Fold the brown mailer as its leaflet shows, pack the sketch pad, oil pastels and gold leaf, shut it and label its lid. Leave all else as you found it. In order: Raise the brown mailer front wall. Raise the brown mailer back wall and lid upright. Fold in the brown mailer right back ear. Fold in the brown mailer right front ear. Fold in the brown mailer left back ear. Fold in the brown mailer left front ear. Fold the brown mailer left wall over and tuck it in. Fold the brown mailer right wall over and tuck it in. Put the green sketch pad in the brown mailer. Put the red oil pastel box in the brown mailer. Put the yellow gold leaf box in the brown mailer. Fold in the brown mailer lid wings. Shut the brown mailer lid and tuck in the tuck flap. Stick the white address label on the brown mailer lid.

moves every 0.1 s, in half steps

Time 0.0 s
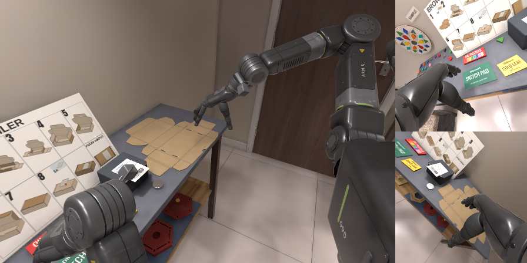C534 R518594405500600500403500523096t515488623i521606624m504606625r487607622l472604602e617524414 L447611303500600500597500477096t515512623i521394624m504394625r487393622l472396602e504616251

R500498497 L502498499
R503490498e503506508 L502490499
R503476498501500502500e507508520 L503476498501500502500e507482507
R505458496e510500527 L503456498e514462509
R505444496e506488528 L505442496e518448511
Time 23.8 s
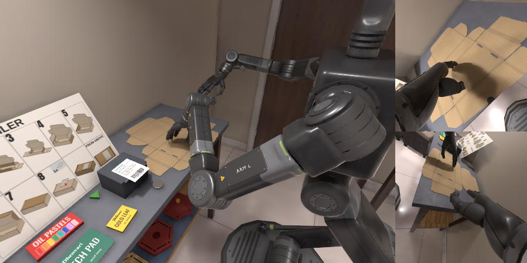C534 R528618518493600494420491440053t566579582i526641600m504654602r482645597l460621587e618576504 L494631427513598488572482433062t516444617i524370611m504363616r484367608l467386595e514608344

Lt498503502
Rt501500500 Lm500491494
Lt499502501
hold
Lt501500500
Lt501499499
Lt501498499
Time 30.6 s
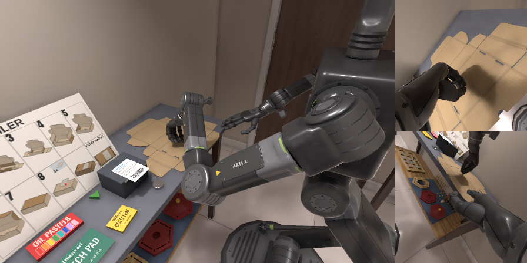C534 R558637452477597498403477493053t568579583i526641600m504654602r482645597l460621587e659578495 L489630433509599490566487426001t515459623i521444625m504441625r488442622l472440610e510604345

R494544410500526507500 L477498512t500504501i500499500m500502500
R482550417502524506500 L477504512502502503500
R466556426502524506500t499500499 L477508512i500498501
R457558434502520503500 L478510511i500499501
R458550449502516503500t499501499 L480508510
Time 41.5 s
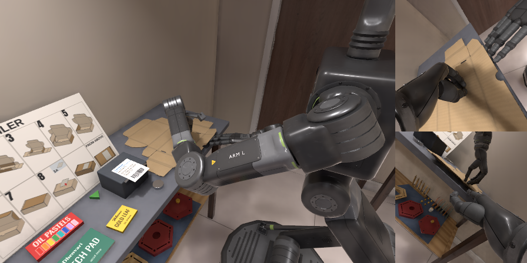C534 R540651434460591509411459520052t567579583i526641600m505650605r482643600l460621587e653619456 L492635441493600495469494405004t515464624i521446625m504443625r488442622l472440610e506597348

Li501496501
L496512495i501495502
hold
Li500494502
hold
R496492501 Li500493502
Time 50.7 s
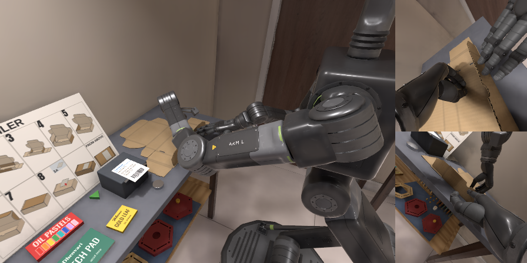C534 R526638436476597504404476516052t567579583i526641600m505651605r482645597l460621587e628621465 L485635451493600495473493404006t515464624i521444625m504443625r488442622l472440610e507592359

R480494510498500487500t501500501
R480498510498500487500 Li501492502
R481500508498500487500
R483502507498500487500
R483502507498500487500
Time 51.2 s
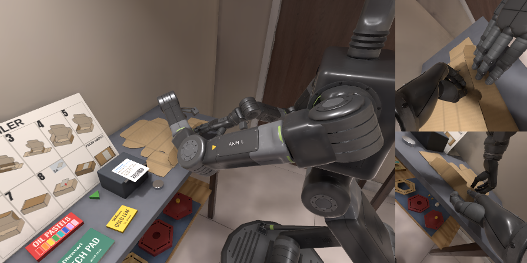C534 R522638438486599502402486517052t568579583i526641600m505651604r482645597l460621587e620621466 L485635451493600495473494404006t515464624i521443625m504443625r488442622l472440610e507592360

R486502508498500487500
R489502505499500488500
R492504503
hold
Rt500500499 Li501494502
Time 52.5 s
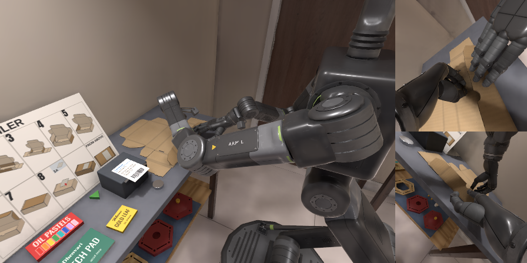C534 R521638438484599503403484517052t566579582i526641600m505652603r482645597l460621587e619621466 L485635451493600495473494404006t515464624i521442625m504443625r488442622l472440610e507592360

R525508487503500518500t501500501 Li500496502
R525512484503500518500e555502495
R525514484505500516500
R528510487503500510500 Li501496501
R533506488
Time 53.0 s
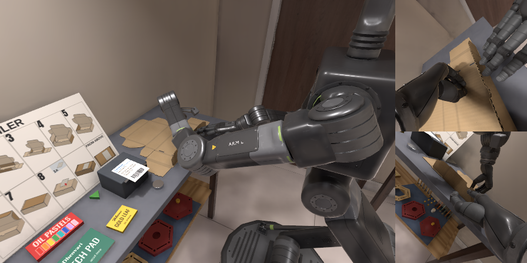C534 R527640435471595505406470516053t567579583i526641600m505654601r482645597l460621587e632621464 L485635451493600495473494404006t515464624i521443626m504443625r488442622l472440610e506592360

R535502490
R533502491500500500500
R533502491
R534500493
R534500493
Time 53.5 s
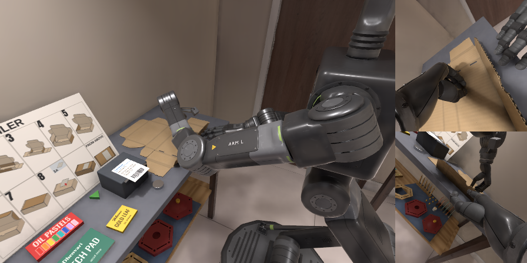C534 R535640433470595505406469516053t567579583i526641600m504654602r482645597l460621587e640620463 L485635451493600495473494404006t515464624i521443626m504443625r488442622l472440610e506592360

R531498492500500500500
R524500492
R518498494t499500499 Li500497500
R509500496
hold
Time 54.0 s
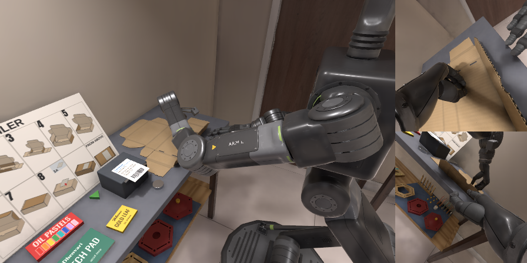C534 R541640432470595505406469516053t566579582i526641600m504654602r482645597l460621587e646619463 L485635451493600495473494404006t515464624i521442625m504443625r488442622l472440610e507592360

Rt499500499
hold
Rt501500501
hold
hold
Rt501500500
Li501498502
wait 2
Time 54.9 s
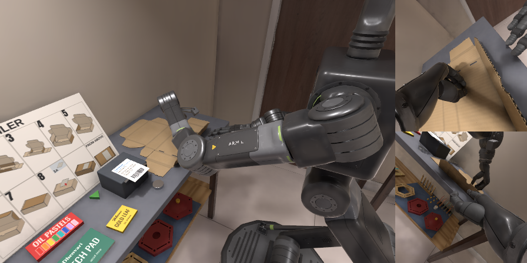C534 R540640432470595505406469516053t568579583i526641600m504654602r482645597l460621587e646619463 L485635451493600495473494404006t515464624i521443626m504443625r488442622l472440610e506592360

Li500498501
hold
hold
Li500497500
hold
hold
Rt499500500
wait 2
Rt499500499
Li501498501
hold
Rt501500501
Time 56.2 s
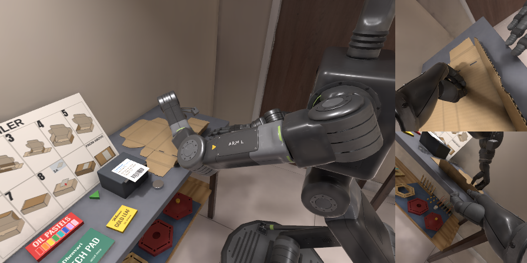C534 R540640432470595505406469516053t567579583i526641600m504654602r482645597l460621587e646619463 L485635451493600495473494404006t515464624i521443626m504443625r488442622l472440610e507592360

hold
Rt501500501
hold
hold
hold
hold
Li500498500
hold
hold
hold
hold
hold
Li500499501
hold
Rt499500499
hold
Rt499500499
Li500498501
Rt501500501
hold
hold
Li501498501
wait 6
Li500498500
hold
hold
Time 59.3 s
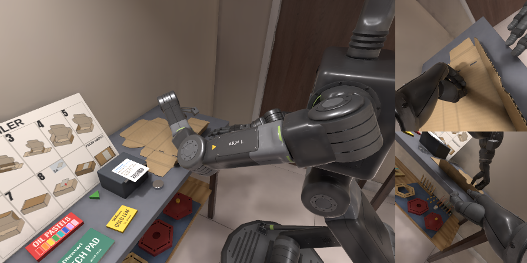C534 R540640432470595505406469516053t567579583i526641600m504654602r482645597l460621587e646619463 L485635451493600495473494404006t515464624i521443625m504443625r488442622l472440610e507592360

L500510493i500498500
hold
Rt499500499
hold
Rt499500499 Li501498501
hold
Rt501500501
hold
Li500499501
Rt501500500
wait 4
Li500498501
hold
hold
Rt499500500
R494500499 L496510495
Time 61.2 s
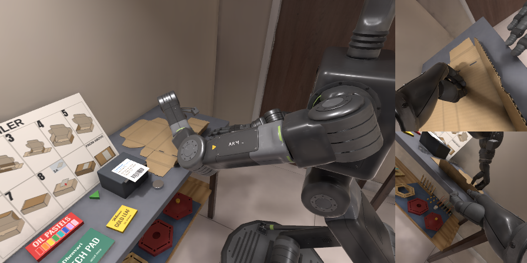C534 R541640432470595505406469516053t568579583i526641600m504654602r482645597l460621587e646619463 L485635451493600495473494404006t515464624i521443626m504443625r488442622l472440610e507592360

R490500500 L492510496
R483502500 L489510498
R477502499t499500499 L486510501
R473504500 L482510503
R470504500t499500499 L481510501
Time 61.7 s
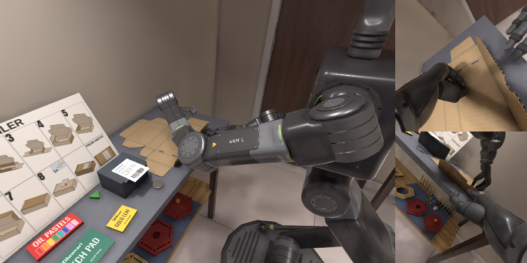C534 R537641432470595505406469516053t566579582i526641600m504654602r482645597l460621587e642620462 L484635452494600495473494404005t515464624i521445625m504443625r488442622l472440610e507591361

R470506502 L484510502
R468504501t501500501 Li500495501
R471500504
R474494504t501500501e473502507
R476490508 Li500494502
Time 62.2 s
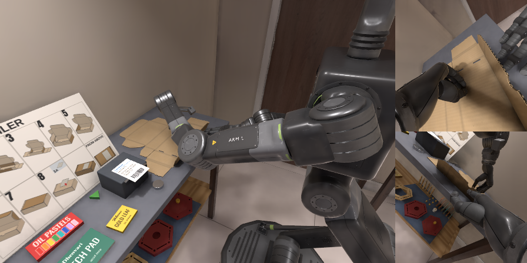C534 R530641433470595505406469516053t567579583i526641600m504653602r482645597l460621587e636622462 L482636453494600495473493404005t515464624i521445625m504443625r488442622l472440610e507590363

R477490509t501500500 L496508495i500494502
R475490510499500496500 Li500493502
R477488512499500491500
R477488512497500490500 Li501493502
R478488511498500487500
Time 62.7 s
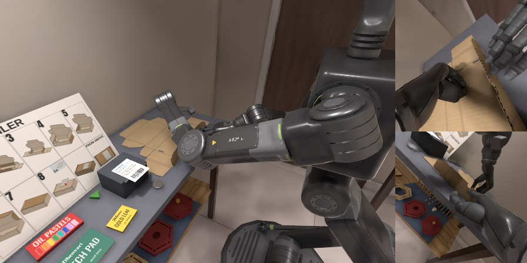C534 R525639435475597504405474516052t568579583i526641600m505652604r482645597l460621587e628622464 L482635453494600495473493404005t515464624i521444625m504443625r488442622l472440610e507590363

R478490511497500485500
R478492511498500484500
R478496511497500482500t499500500
R478498511497500482500
R481500511495500484500 Li500493503
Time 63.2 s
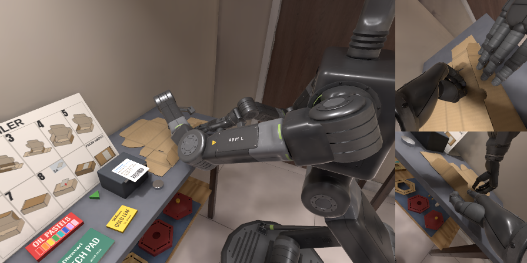C534 R521638437487599502402487517052t567579583i526641600m505651604r482645597l460621587e618621466 L482635453493600495473493404006t515464624i521444625m504443625r488442622l472440610e507590363

R483504510497500485500t499500500
R483510507498500487500 Li500493502
R483518507499502488500t499500499
R486524508 Li501495501
R489524505 Li501496501
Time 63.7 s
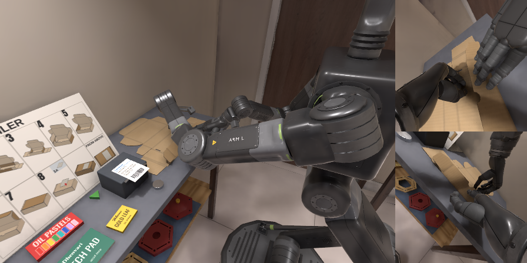C534 R518640439492600502402492517054t566579582i526641600m507657598r482645597l460621587e613620466 L481635453493600495473494404007t515464624i521441626m504443625r488442622l472440610e507589363

R494522505t501500501
Li501497500
Rt501500501 Li501498500
hold
hold
R497514502 Li501499500
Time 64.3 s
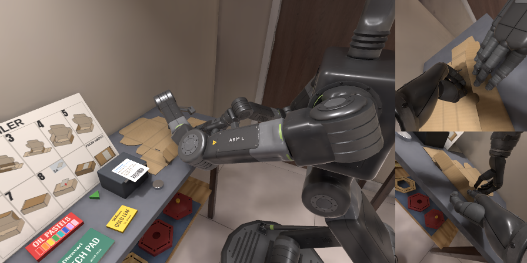C534 R517640439490599502402490516055t567579583i526641600m507657597r482645597l460621587e614621466 L482635453493600495473494404007t515464624i521441626m504443625r488442622l472440610e507589363

R495516504 Li501500500
R495520504
R496522505m498495506 Li500500501
R496524505m498494507
R496524505m498493508r500498503
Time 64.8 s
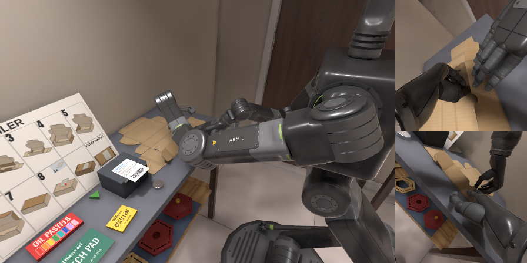C534 R517641439489599502402489516056t567579583i526641600m507659595r483646595l460621587e614621465 L482635453493600495473494404006t515464624i521443626m504443625r488442622l472440610e507590363

R496524505m498493509
R496524505m497495507r500498502
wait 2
Rt499500499
hold
Rt499500499
Li500498500
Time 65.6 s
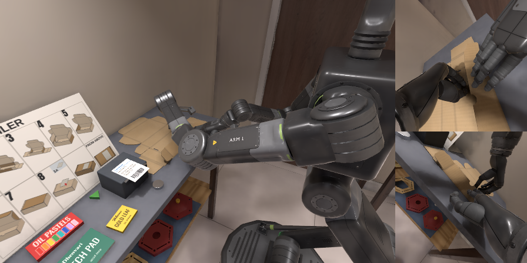C534 R516642439488599503402488516056t566579582i526641600m507660594r483647594l460621587e614621465 L482635453493600495473494404006t515464624i521443626m504443625r488442622l472440610e507590363

Rt501500501
hold
hold
Rt501500500
hold
hold
hold
Li501499501
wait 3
Rt499500500
hold
hold
Rt499500500
Li500498500
Rt499500499
hold
hold
Rt501500501 Li500498501
hold
Rt501500501
hold
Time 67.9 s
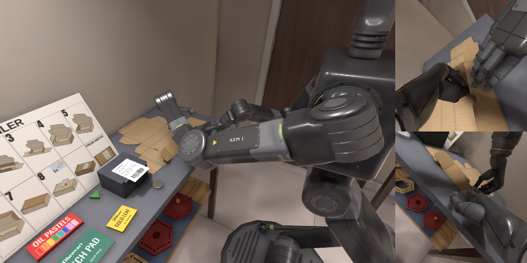C534 R516642439488599503402488516056t567579583i526641600m507660594r483647594l460621587e614621465 L482635453493600495473494404006t515464624i521443625m504443625r488442622l472440610e507590363

hold
Li501498501
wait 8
Rt499500499
hold
Li500497501
Rt499500499
hold
Rt501500501
L498510497
hold
Rt501500500
Rt501500500
hold
Rr499497504
hold
hold
hold
hold
Rt499500500
Li501497500
hold
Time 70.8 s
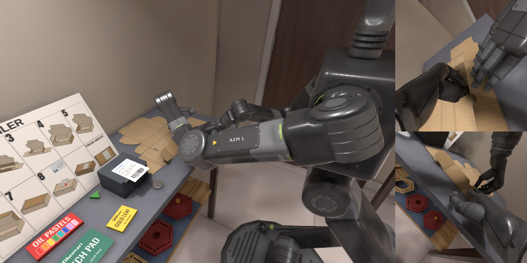C534 R516642439488599503402488516056t567579583i526641600m507660594r483648594l460621587e614621465 L482635453493600495473493404006t515464624i521443625m504443625r488442622l472440610e507590363

hold
Rt499500499
hold
Li500498501
Rt499501499
Rt499500500
Rt501500501
R498516504 Li501498501
R498510504t502500501 Li501499502
R497500502496502488500
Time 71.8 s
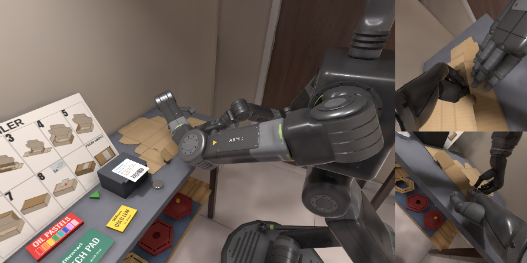C534 R516642439489599503402489516056t567579583i526641600m507659594r483647595l460621587e614621465 L482635453493600495473494404005t515464624i521444626m504443625r488442622l472440610e507590363

R496492501m498494508r499498503 Li500498501
R496486498498500494500m498495506r499499501
R500484497499500498500m497497504r499500499
R505488494501500504500m498497503r500499500
R513496491500502510500 Li500496501
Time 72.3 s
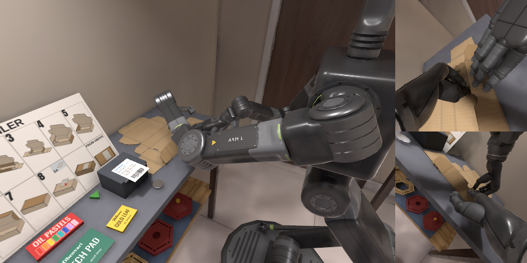C534 R516638439487599503402486516053t568579583i526641600m506654601r482645597l460621587e613621465 L482635453494600495473494404005t515464624i521444625m504443625r488442622l472440610e507590363

R519502486502502516500m498499501r500500501
R525508484503502518500
R525510484503500518500 Li500496501
R523516484503500518500e554504493 Li500495501
R525512487503500515500
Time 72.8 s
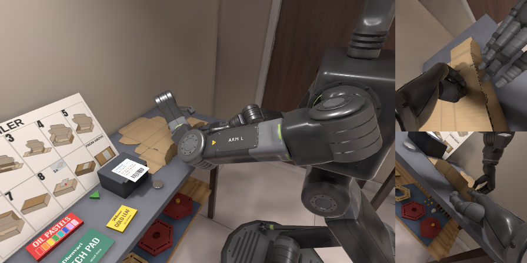C534 R521640435472596505405472516053t568579583i526641600m504654601r482645598l460621587e625622463 L482635453494600495473494404005t515464624i521444625m504443625r488442622l472440610e507590363

R530506493500498507500t499500500
R532498499500498500500t499500499
R534494505499498496500
R534496505499498496500t499500499
R535494507499498496500
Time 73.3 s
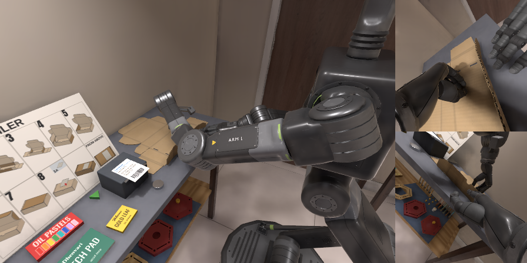C534 R529640436472596504405472515053t566579582i526641600m504653601r482645598l460621587e633621465 L482635453494600495473494404005t515464624i521444625m504443625r488442622l472440610e507590363

R535494504499498496500t501500501 Li500495502
R536494506499498496500
R532494504 Li500494502
R525496504500498497500
R515496504
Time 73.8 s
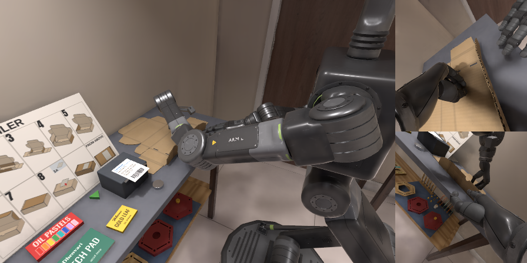C534 R537639437474597504404474513053t567579583i526641600m504653601r482645598l460621587e640617469 L482635453494600495473494404005t515464624i521444625m504443625r488442622l472440610e507590363

hold
R502498499
hold
Li500493501
R500498503 L496508495t500502500i500490501m500497500r500497500l500497500
R505488516500496497500 L498496497t500508500i500483501m500491500r500492500l501493500
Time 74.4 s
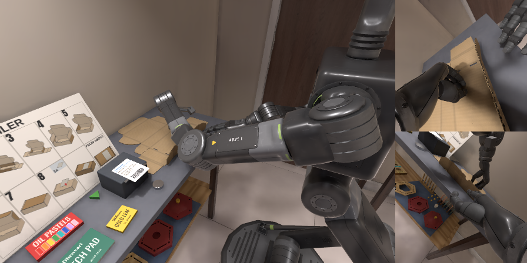C534 R537639437474597504404474513053t567579583i526641600m504653601r482645598l460621587e641617469 L482635453494600495473493404008t515465624i521442624m504441625r488440622l472438610e507590363

R513476535499492496500 L499480496t500513500i500476500m500486500r500492499l500488500
R522464558499488491500 L500460497t500511500i500477499r500491500l500489500
R531454574499484488500 L502446496500498500500i500495499r500492500
R535448583499482488500e530380602 L504442492502490499500i500506500
R535448586499482488500t499500499 L507448485503480498500i500509501e483494473
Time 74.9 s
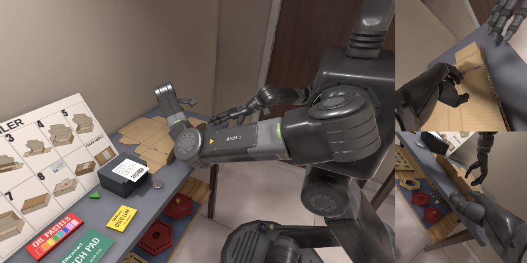C534 R544630453482598501402482502053t567579583i526641600m504653602r482645598l460621587e645600487 L482626452494600495476493403036t515477624i521425625m504429625r488428622l472426610e505588361

R529454590501480487500 L504454478504470495500
R519460595501478487500t499500499 L504460472504464495500
R508466603501476487500 L506470471504460495500i500501500
R498468610501474487500t501500501 L507476473503460498500
R492472612502474489500 L507486473503460498500
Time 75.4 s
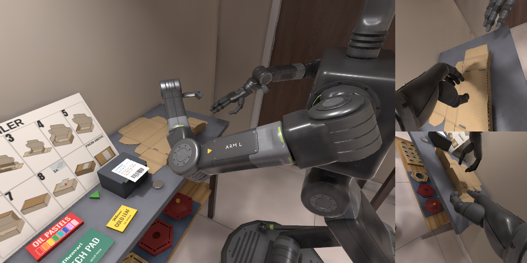C534 R547621477492600500402492483053t567579583i526641600m504653602r482645598l460621587e650572500 L483618446498600497506497400034t515478624i521428625m504429625r488428622l472426610e502590352

R491474610502472489500 L506490471504458499500
R491478610502472489500 L507496468503458500500
R487480608502470489500 L508496467503458500500
R474490598503472493500 L508498467503460500500
R459500587502474496500 L507496468503460500500
